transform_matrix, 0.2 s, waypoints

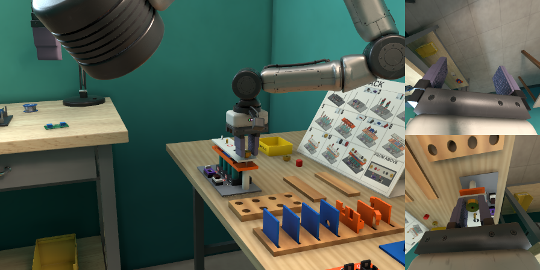R 183 -184 116, 0 0 -100, 84 54 0, 25. L 442 193 394, 0 0 -100, 0 100 0, 94. Base. Camera 56 836 439, 22 -94 -26, -97 -23 -1
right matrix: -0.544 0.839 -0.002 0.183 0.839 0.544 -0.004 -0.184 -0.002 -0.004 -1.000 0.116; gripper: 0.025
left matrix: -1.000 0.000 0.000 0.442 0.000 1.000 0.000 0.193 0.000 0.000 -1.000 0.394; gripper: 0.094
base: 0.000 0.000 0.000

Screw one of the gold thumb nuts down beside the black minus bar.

right matrix: -0.073 0.997 -0.004 0.183 0.997 0.073 -0.002 -0.184 -0.002 -0.004 -1.000 0.115; gripper: 0.015
